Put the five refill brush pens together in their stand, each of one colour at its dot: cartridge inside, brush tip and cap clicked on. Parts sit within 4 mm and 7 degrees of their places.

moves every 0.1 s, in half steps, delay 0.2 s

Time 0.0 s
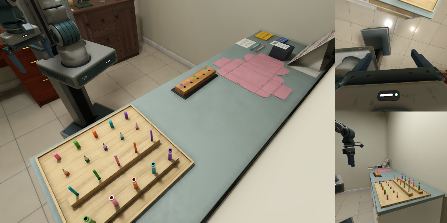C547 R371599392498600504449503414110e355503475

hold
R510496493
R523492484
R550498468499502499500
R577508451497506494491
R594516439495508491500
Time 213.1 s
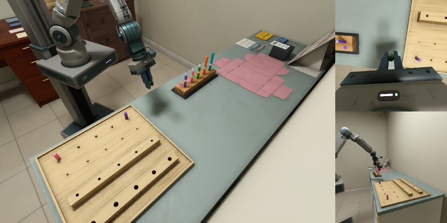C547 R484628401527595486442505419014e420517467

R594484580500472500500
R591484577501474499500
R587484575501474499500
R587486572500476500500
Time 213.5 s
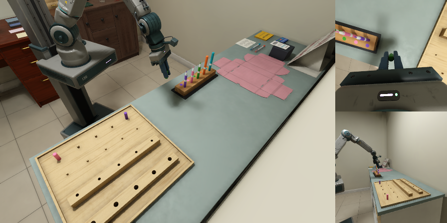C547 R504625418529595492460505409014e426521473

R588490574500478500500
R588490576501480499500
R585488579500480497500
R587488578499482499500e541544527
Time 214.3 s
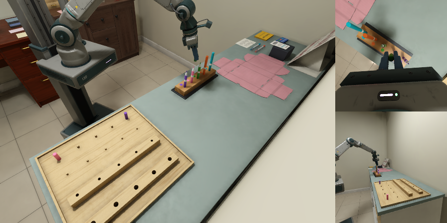C547 R543622450530595500485505401014e442538482

R515520513
R503514503
hold
hold
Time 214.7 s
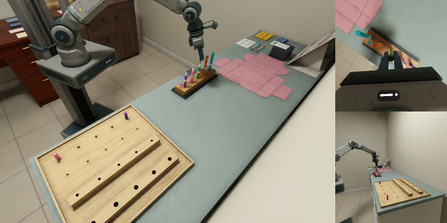C547 R547626453530595500485505401014e446543483

hold
R500514500500498500500
R501530501
R500536500
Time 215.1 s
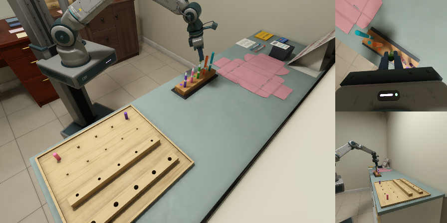C547 R546626453530595500486505401014e446543483

R499530501
R499526501
R499522501
R500514500
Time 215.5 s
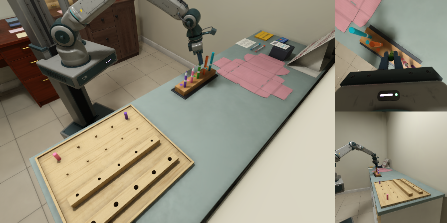C547 R546633453530595500486505401014e447545483

R499502499
R499494499500500500500
R500486500
hold
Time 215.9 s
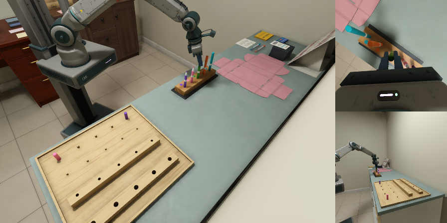C547 R546634453531595500486505401014e447545483

hold
R499500499
hold
hold
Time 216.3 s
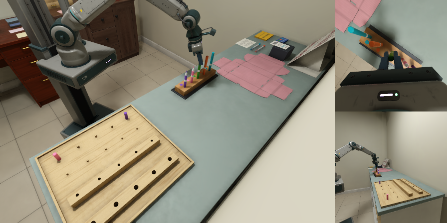C547 R546633453531595500486505401014e447545483

hold
R500504500
R501506499
R501506499
R500502500500500500516
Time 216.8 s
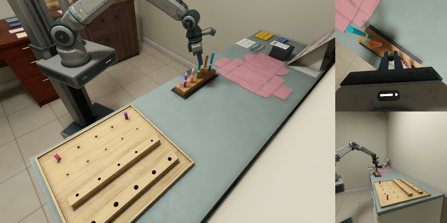C547 R546633453531595500486505401014e447545482

hold
hold
hold
hold
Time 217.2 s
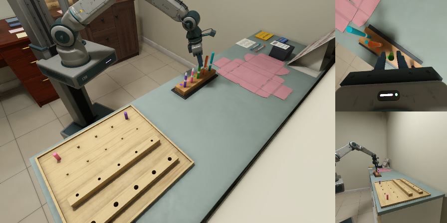C547 R547634453531595500486505401030e447545483

hold
R500476497
R500454497
R496448493
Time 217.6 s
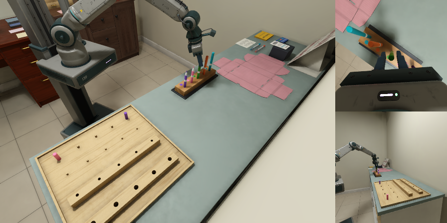C547 R547632453531595500486505401030e447545482

R486458491
R464472473500504500500e474466502
R439484453500508500500
R425496436500512500500
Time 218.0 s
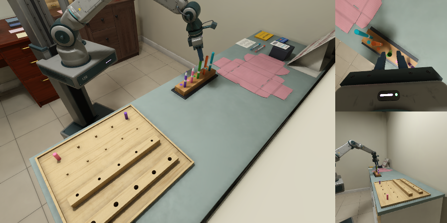C547 R541623449531595500484505401030e443539482

R419506425500514500500
R414512424501518501500
R412510426501520501500
R413510425500520500500
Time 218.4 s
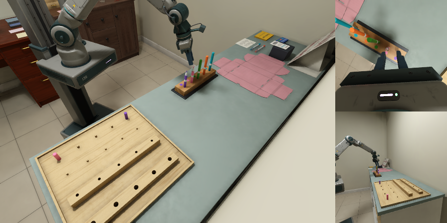C547 R526624435531595497475505403030e434529478

R416512422499522501500e470474484
R416514422499524501500e475480485
R414514424499524501500e475480482
R413512425500526500500e476480479
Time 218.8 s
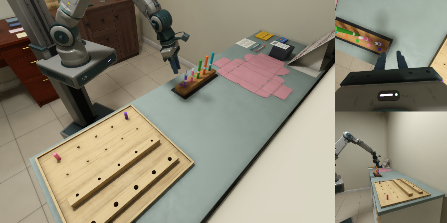C547 R507627420530595492460505409030e427523474

R414512427501528501500
R414514427501528501500
R413516425500528500500
R409512423500528500500
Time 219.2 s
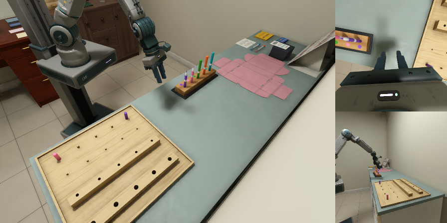C547 R488629404528595487443505418030e422519469

R409510426499528501500
R409510429499528501500
R410512431500528500500
R412514426500528500500e494502470
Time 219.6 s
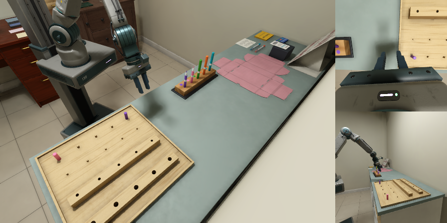C547 R465632388524595480425505434030e418517462

R415514421500528500500
R414514424501528501500
R410514425500528500500
R410514428499526501500
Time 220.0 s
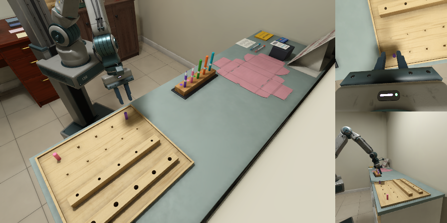C547 R446635372519595477413505450030e416517454

R413516431499526501500
R417512429500524500500
R419506428500522500500
R416506425500522500500
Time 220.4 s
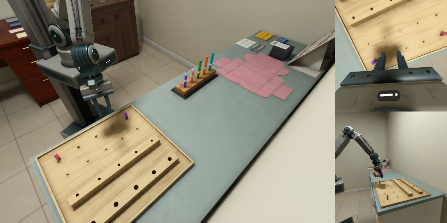C547 R429638360515595473406505465030e414519444

R416510422500520500500e496524445
R413514422500518500500e492526440
R410516425499516501500
R409520426499514501500
